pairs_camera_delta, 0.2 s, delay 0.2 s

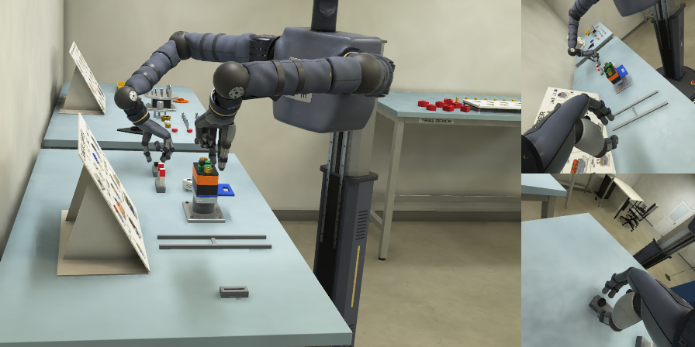R -333 -50 2324, -8 96 27, 93 -3 37, 28, tips 15 25 124, 24 68 125, 6 68 125, -10 41 66, -21 40 60. L -89 -26 1588, -8 96 26, 29 28 -91, 26, tips 14 -26 124, 24 -67 125, 6 -67 125, -10 -40 66, -22 -39 60. Base. Camera 1490, 8 -96 -27

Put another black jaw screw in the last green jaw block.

R: position x=-1 y=+12 z=+3 grip=-1 thumb thumb_x=+0 thumb_y=+0 thumb_z=+0 little little_x=+0 little_y=+0 little_z=+0 | L: position x=+0 y=+0 z=+0 grip=+1 thumb thumb_x=+0 thumb_y=+0 thumb_z=+0 index index_x=+0 index_y=+0 index_z=+0 middle middle_x=+0 middle_y=+0 middle_z=+0 ring ring_x=+0 ring_y=+0 ring_z=+0 little little_x=+0 little_y=+0 little_z=+0 | base forward=+0 left=+0 turn_left=+0.0
